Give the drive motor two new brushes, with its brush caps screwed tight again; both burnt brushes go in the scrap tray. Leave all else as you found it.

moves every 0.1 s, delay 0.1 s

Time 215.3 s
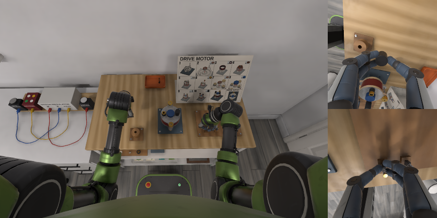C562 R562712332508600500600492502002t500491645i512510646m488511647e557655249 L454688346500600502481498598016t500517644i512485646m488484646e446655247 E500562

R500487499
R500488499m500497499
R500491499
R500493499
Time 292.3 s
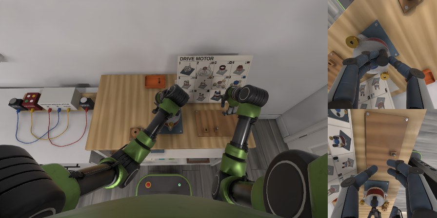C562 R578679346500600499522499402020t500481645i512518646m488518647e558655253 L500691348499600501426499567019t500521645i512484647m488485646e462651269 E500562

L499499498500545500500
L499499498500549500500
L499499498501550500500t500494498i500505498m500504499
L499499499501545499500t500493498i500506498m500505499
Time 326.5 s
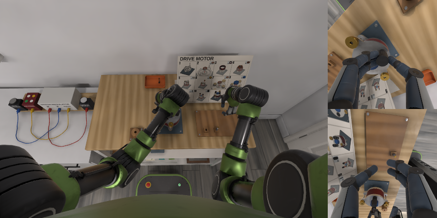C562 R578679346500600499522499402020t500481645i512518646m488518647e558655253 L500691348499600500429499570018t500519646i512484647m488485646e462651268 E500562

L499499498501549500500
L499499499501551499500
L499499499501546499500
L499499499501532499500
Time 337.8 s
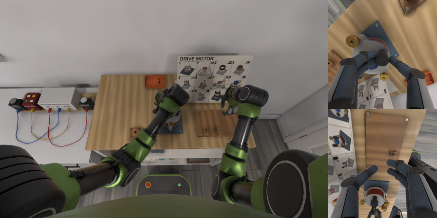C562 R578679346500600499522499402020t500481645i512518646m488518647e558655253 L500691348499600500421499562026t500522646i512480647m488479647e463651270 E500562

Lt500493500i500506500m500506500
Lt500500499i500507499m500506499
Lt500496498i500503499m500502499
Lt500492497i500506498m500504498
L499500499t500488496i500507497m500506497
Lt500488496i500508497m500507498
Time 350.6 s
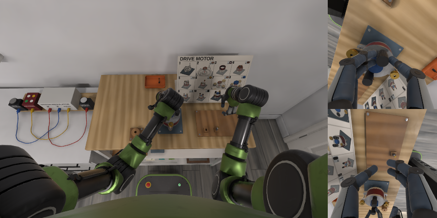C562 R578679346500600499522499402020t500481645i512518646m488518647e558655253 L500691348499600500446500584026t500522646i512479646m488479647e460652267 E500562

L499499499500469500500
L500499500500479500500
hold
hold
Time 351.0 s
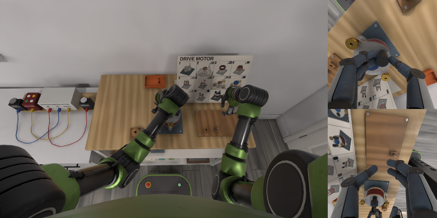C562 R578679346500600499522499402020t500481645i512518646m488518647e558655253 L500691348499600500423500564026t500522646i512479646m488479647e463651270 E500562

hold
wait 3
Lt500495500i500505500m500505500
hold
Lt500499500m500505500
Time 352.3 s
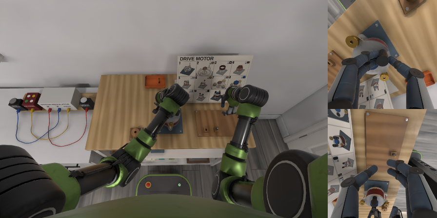C562 R578679346500600499522499402020t500481645i512518646m488518647e558655253 L500691348499600499421500562019t500520645i512483646m488484646e463651270 E500562

L499499498
hold
hold
hold
hold
L499499499
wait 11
L499499499500505500500
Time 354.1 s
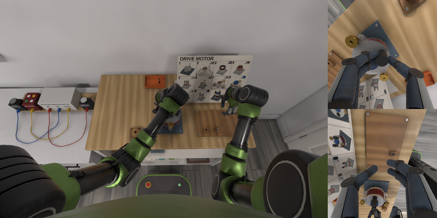C562 R578679346500600499522499402020t500481645i512518646m488518647e558655253 L500691348499600499421500562018t500519645i512483646m488484646e463651270 E500562

L500499499500519500500
L500499498500534500500
L500499498500545500500
L500499498501549500500
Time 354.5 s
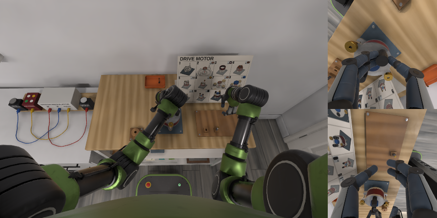C562 R578679346500600499522499402020t500481645i512518646m488518647e558655253 L500691348499600499444500583018t500519645i512483646m488484646e460652267 E500562

L499499499501551499500
L499499499501546499500
L499499499501531499500
hold
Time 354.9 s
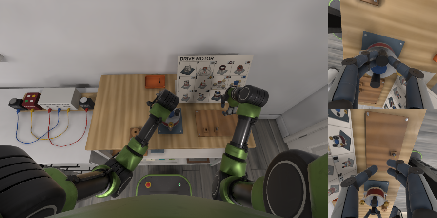C562 R578679346500600499522499402020t500481645i512518646m488518647e558655253 L500691348499600500488500599018t500519645i512483646m488484646e456653262 E500562

hold
L499499500500502500500
hold
hold
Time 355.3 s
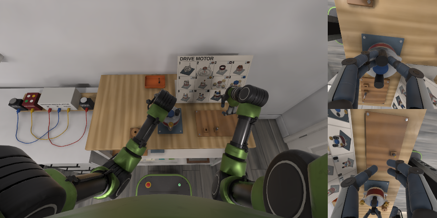C562 R578679346500600499522499402020t500481645i512518646m488518647e558655253 L500691349499600500497500600018t500519645i512483646m488484646e455654261 E500562

L499499499t500492497m500506498
Lt500497499i500503499m500503499
Lt500501500i500499500m500499500
Lt500502500i500498500m500498500
Lt500502500i500498500m500498500
hold
Lt500501500i500499500m500499500
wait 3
Li500499500m500499500
Lm500498500
Lt500501500
hold
hold
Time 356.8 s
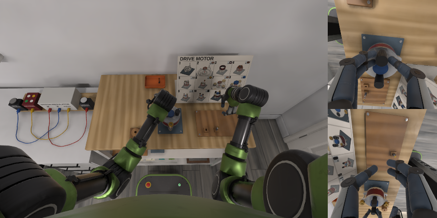C562 R578679346500600499522499402020t500481645i512518646m488518647e558655253 L500691349499600500497500600026t500522645i512479646m488479646e455654261 E500562

hold
L500500499500493500500
L500500499500483500500
L500500498500475500500
L499499498500472500500
L499499499500470500500
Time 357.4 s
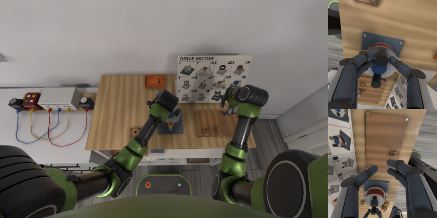C562 R578679346500600499522499402020t500481645i512518646m488518647e558655253 L500691348499600500478500598026t500522645i512479646m488479646e457653263 E500562

L499499499500470500500
L500499499500477501500
L500499499500486501500
hold
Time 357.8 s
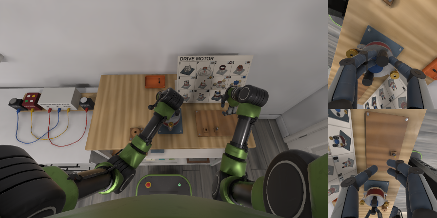C562 R578679346500600499522499402020t500481645i512518646m488518647e558655253 L500691348499600499450500586027t500522645i512479646m488479646e460652266 E500562

hold
L498500498500500500500
hold
hold
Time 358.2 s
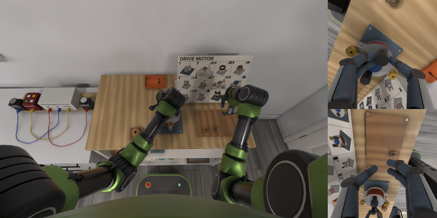C562 R578679346500600499522499402020t500481645i512518646m488518647e558655253 L500691348498600499447500585027t500522645i512479646m488479646e460652266 E500562

hold
Lt500499500i500501500m500501500
Lt500496500i500505500m500505500
hold
Lt500501500i500505500m500505500
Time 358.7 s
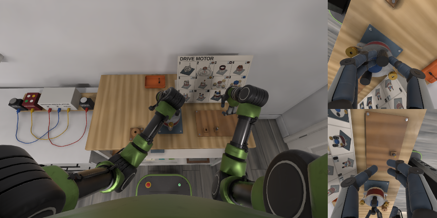C562 R578679346500600499522499402020t500481645i512518646m488518647e558655253 L500691348499600499447500585022t500521646i512482647m488482647e460652266 E500562

Li500505500m500505500
Lt500499500i500501500m500501500
Lt500494499i500502499m500502499
Lt500491498i500504498m500504498
Lt500490497i500506498m500506498
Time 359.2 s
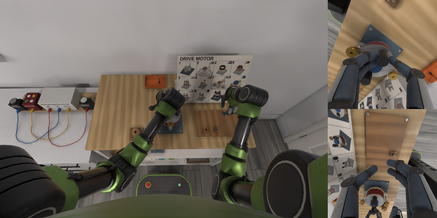C562 R578679346500600499522499402020t500481645i512518646m488518647e558655253 L500691348499600499447500585020t500521646i512484647m488484646e460652266 E500562

Li500506498
Lt500491497
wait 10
L499499499
hold
hold
hold
hold
L500499499500503500500
L500499499500512500500
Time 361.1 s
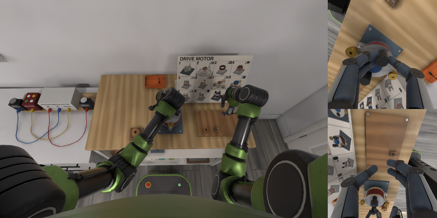C562 R578679346500600499522499402020t500481645i512518646m488518647e558655253 L500691348499600499447500585019t500520645i512484646m488484646e460652266 E500562

L500499499500521500500
L499499499500527499500
L499499499501529499500
L499499499501530499500
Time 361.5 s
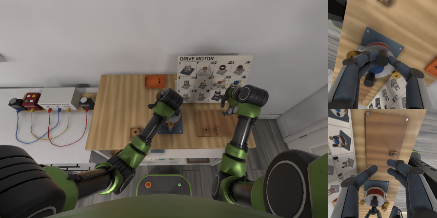C562 R578679346500600499522499402020t500481645i512518646m488518647e558655253 L500691348499600499468500595018t500520645i512484646m488484646e457653263 E500562

L500499499501527500500
L499499499500519500500
hold
hold
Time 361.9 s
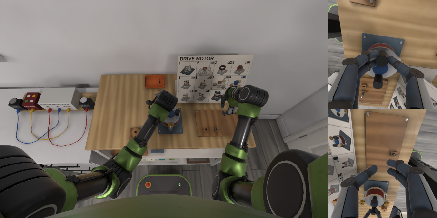C562 R578679346500600499522499402020t500481645i512518646m488518647e558655253 L500691348498600500496500600018t500520645i512484646m488484646e455654261 E500562

hold
Lt500493498m500505498
Li500505498
Lt500497499i500502499m500502499
Lt500501500i500499500m500499500
Lt500502500i500498500m500498500
Lt500503500i500497500m500497500
Li500498500m500498500
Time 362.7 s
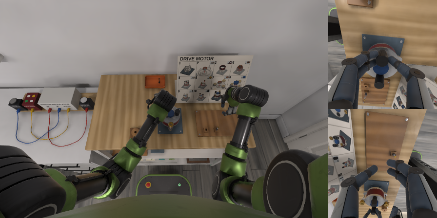C562 R578679346500600499522499402020t500481645i512518646m488518647e558655253 L500691348499600500497500600024t500523645i512481647m488481647e455654261 E500562

hold
Lt500499500i500498500m500498500
Lt500499500m500498500
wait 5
L500500499501498500500t500503500i500497500m500497500
L499500499501496500500
L499499499501493500500t500502500m500498500
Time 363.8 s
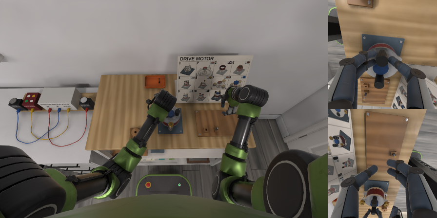C562 R578679346500600499522499402020t500481645i512518646m488518647e558655253 L500691348499600500496500600028t500523645i512478647m488478647e455654261 E500562

L499499499500490500500i500499500
L500498500500485500500
L500499500500481499500
L499499499501478500500
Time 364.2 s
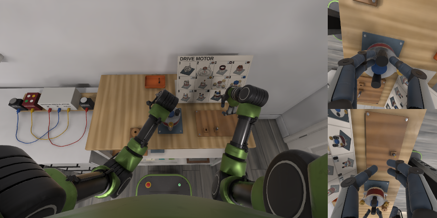C562 R578679346500600499522499402020t500481645i512518646m488518647e558655253 L500691348499600500483500599031t500525645i512476647m488477647e456654262 E500562

L499499499501478500500
L499498499501478500500
L500498499501478500500
L499498498501477500500
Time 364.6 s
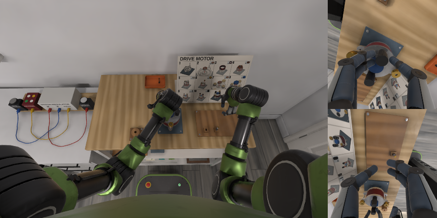C562 R578679346500600499522499402020t500481645i512518646m488518647e558655253 L500691348499600501459499591031t500525645i512476647m488477647e458653264 E500562

L499499498500477500500
L499498499500477500500
L500499499500477500500
L500499499500477500500
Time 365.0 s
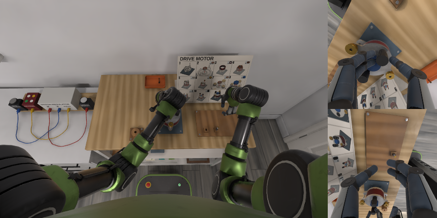C562 R578679346500600499522499402020t500481645i512518646m488518647e558655253 L500691348499600501437499577031t500525645i512476647m488477647e460652267 E500562

L500498499500478499500
L499498499500481500500
L499498499500484500500
L499499499500488500500
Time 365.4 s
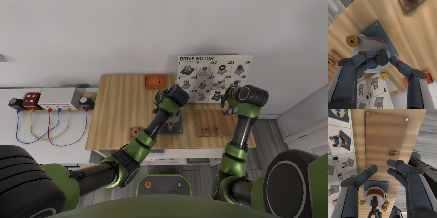C562 R578679346500600499522499402020t500481645i512518646m488518647e558655253 L500690348499600501418499558031t500525645i512476647m488477647e463651270 E500562

L499500499500492500500
hold
hold
hold
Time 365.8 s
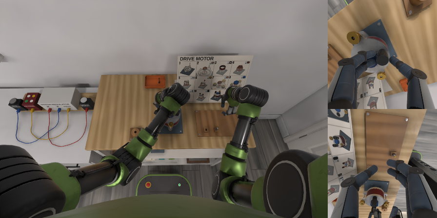C562 R578679346500600499522499402020t500481645i512518646m488518647e558655253 L500690348499600501415499552031t500525645i512476647m488477647e464650271 E500562

Lt500496500i500504500m500504500
Li500505500m500505500
Lt500495500i500505500m500505500
Lt500495500i500505500m500505500
Lt500501500i500505500m500505500
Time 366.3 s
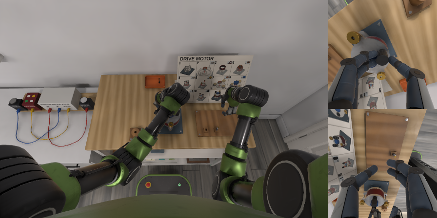C562 R578679346500600499522499402020t500481645i512518646m488518647e558655253 L500690348499600501415499552022t500521646i512481647m488482647e464650271 E500562

Lt500501500i500505500m500505500
Lt500499500i500501500m500501500
Lt500490497i500506498m500505498
Lt500481493i500511495m500510495
Lt500477490i500516493m500515493
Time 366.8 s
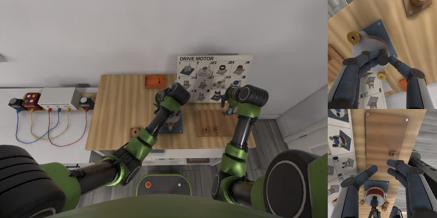C562 R578679346500600499522499402020t500481645i512518646m488518647e558655253 L500690348499600501415499552020t500521646i512483647m488484647e464650271 E500562

hold
Li500516493
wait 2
L500498498501506500500
L500498499500511500500
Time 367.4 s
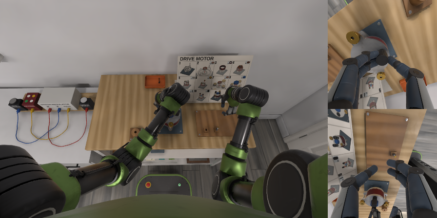C562 R578679346500600499522499402020t500481645i512518646m488518647e558655253 L500691348499600501415499552017t500518645i512484646m488485646e464650271 E500562

L500498499500516500500
L500498499500518500500
L500498499501518500500
L500498499501518500500
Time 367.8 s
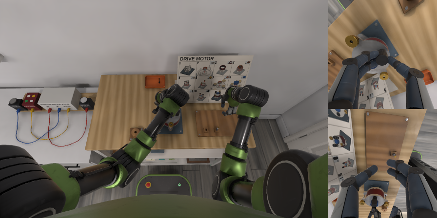C562 R578679346500600499522499402020t500481645i512518646m488518647e558655253 L500691348499600501425499566017t500518645i512484646m488486646e462651269 E500562

L499498499501518500500
L499498499500518500500
L500499499500518500500
L500499498500518500500
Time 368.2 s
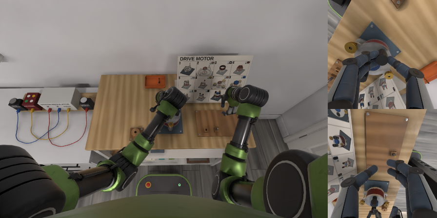C562 R578679346500600499522499402020t500481645i512518646m488518647e558655253 L500691348499600501440498580017t500518645i512484646m488485646e460652266 E500562

L500499498501518499500
L500499498500518499500
L500498498500518500500
L500498498500518500500
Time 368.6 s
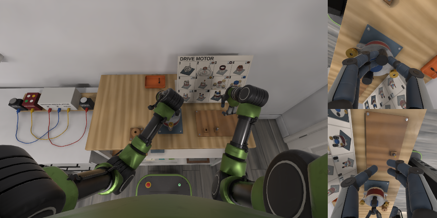C562 R578679346500600499522499402020t500481645i512518646m488518647e558655253 L500691348500600501458499591017t500518645i512484646m488486646e458653264 E500562

L500498499501518500500
L500498499501518500500
L500498499501518500500
L500498499500518500500
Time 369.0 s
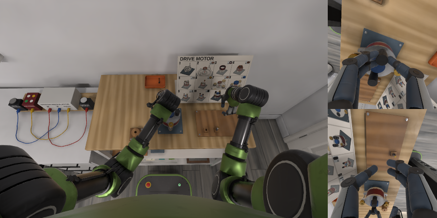C562 R578679346500600499522499402020t500481645i512518646m488518647e558655253 L500691348500600502478498598017t500518645i512484646m488486646e456654261 E500562

L500498499500518500500
L500498499500518500500
L499498499500518499500
L499498499500518499500
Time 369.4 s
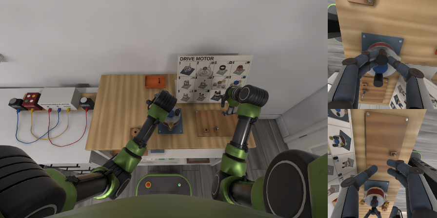C562 R578679346500600499522499402020t500481645i512518646m488518647e558655253 L500691348500600501499499600016t500518645i512484646m488486646e455654260 E500562

L499498499501518499500
L499498499501517500500
L500498499501512500500
L500498499500507500500
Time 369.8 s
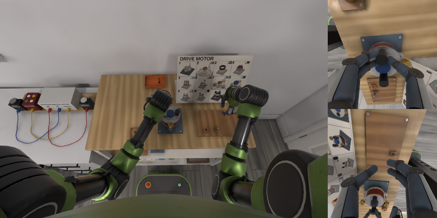C562 R578679346500600499522499402020t500481645i512518646m488518647e558655253 L500691348501600502519498598016t500518645i512484646m488486646e453654259 E500562

hold
hold
hold
hold
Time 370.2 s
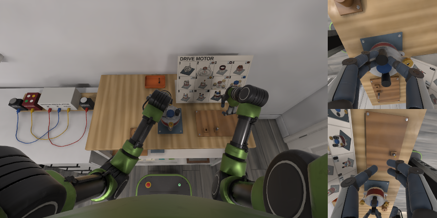C562 R578679346500600499522499402020t500481645i512518646m488518647e558655253 L500691348501600501523499597017t500518645i512483646m488485646e453654259 E500562

hold
L500497499
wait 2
Lt500485494i500513495m500510496
Lt500495499i500505499m500504499
Lt500501500i500499500m500499500
L500497499t500502500i500498500m500498500
Lt500503499i500497499m500497499
Lt500504499i500497499m500497499
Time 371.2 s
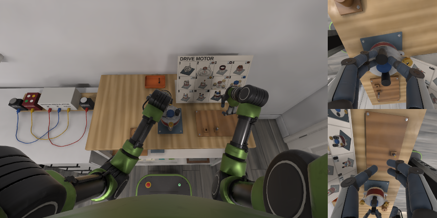C562 R578679346500600499522499402020t500481645i512518646m488518647e558655253 L500690349501600502523498597021t500520645i512481647m488483646e453654259 E500562

Lt500503500m500497500
Lt500501500i500498500
Li500498500m500497500
Lt500501501m500497501
hold
L499500499500499500500m500498501
L499500499500497500500
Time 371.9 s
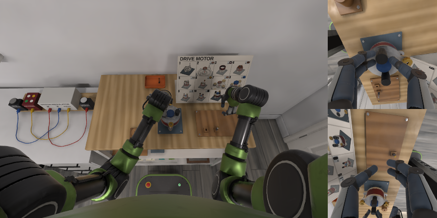C562 R578679346500600499522499402020t500481645i512518646m488518647e558655253 L500690349501600501523498597030t500524645i512477646m488478647e453654259 E500562

L499500499500493500500m500499500
L499499499500489500500
L499499499500485500500
L500499499501482500500
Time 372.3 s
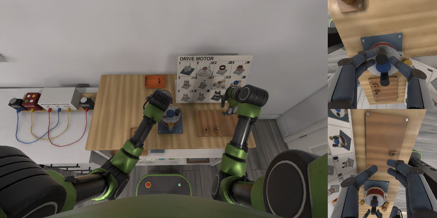C562 R578679346500600499522499402020t500481645i512518646m488518647e558655253 L500690349501600501514499599030t500524645i512477646m488477647e454654260 E500562

L500500499500480500500
L499500499500478500500
L499499499500478500500
L499499499501478500500
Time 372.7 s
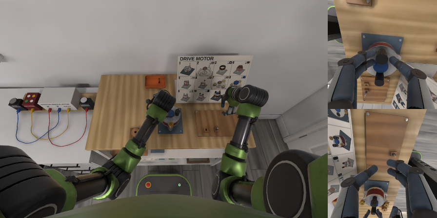C562 R578679346500600499522499402020t500481645i512518646m488518647e558655253 L500690348500600501494499600030t500524645i512477646m488477647e455654261 E500562

L499499499500478500500
L498499498500478500500
L499499499500478500500
L499499499500478500500
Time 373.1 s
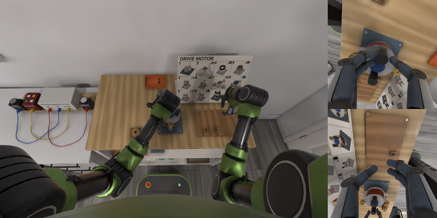C562 R578679346500600499522499402020t500481645i512518646m488518647e558655253 L500690348500600502466498594030t500524645i512477646m488477647e457653263 E500562

L499499499500478500500
L499499499500478500500
L499499499500478500500
L498499499500478501500
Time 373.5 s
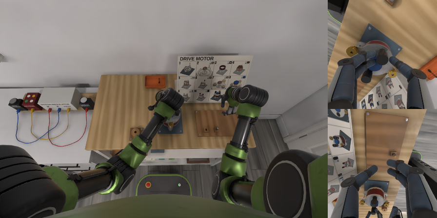C562 R578679346500600499522499402020t500481645i512518646m488518647e558655253 L500690348500600502446499584030t500524645i512477646m488477647e459652265 E500562

L498500499500479501500
L498500499500479500500
L499499499500481500500
L499499499500484500500
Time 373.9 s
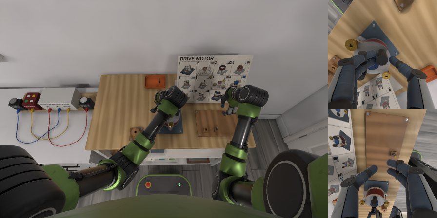C562 R578679346500600499522499402020t500481645i512518646m488518647e558655253 L500690348499600502427498568030t500524645i512477646m488477647e462651268 E500562

L499499499500489500500
L499499499500493500500
L499500499500496500500
hold
